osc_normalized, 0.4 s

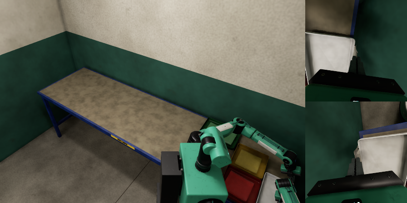R 629 -55 129, 35 -24 -90, -75 51 -43, 2. L 754 137 130, 35 -23 -91, 75 -51 42, 3. Base. Camera -210 -654 1470, 0 78 -63, 100 0 0

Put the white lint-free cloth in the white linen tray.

[-0.102, 0.073, -0.058, 0.000, 0.000, 0.000, 1.00, -0.102, 0.066, -0.062, -0.002, -0.014, -0.001, 1.00, 0.000, 0.000, 0.000]
